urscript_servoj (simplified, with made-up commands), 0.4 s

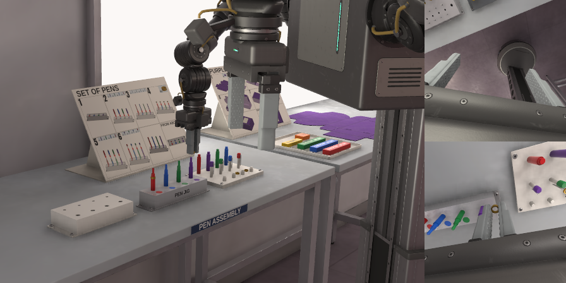R joints 58 92 -99 115 -51 -15 -16, 248 -558 977, 0 0 -100, -83 -56 0, 12. L joints -31 134 26 119 -60 25 148, 435 413 1271, 0 0 -100, 0 -100 0, 110. Torso joints 936. Base. Camera 730 1197 1465, -29 -93 -25, -96 29 3
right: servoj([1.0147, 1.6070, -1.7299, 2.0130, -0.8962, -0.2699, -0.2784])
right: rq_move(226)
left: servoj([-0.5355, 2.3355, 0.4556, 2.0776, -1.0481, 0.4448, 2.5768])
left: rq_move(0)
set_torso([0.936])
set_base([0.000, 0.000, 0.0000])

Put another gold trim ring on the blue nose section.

right: servoj([1.2007, 1.3858, -1.7294, 2.0638, -1.1301, -0.3016, 0.0277])
right: rq_move(254)
left: servoj([-0.5383, 2.3354, 0.4554, 2.0760, -1.0468, 0.4438, 2.5760])
set_base([0.000, 0.000, -0.0002])
